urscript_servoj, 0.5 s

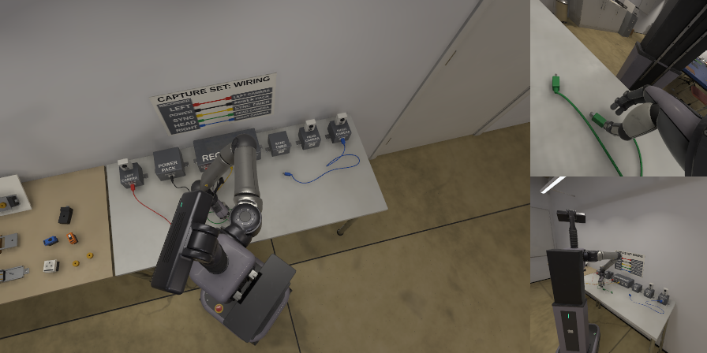R joints 90 55 42 113 106 70 76, 230 -223 52, -13 -30 -94, -91 41 0, 21, tips 12 23 104, 20 56 105, 5 57 105, -8 34 55. Torso joints 824. Base. Camera -131 36 1514, 21 -31 -93, -81 -59 1
servoj([1.5655, 0.9615, 0.7295, 1.9762, 1.8540, 1.2211, 1.3345])
rq_move(189)
set_thumb([0.012, 0.023, 0.104])
set_index([0.020, 0.056, 0.105])
set_middle([0.005, 0.057, 0.105])
set_ring([-0.008, 0.034, 0.055])
set_torso([0.824])
set_base([0.000, 0.000, 0.0000])

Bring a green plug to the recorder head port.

servoj([1.5520, 0.9584, 0.7297, 1.9702, 1.8554, 1.2018, 1.3453])
rq_move(186)
set_thumb([0.012, 0.022, 0.104])
set_ring([-0.008, 0.034, 0.056])
set_base([0.000, 0.000, -0.0001])
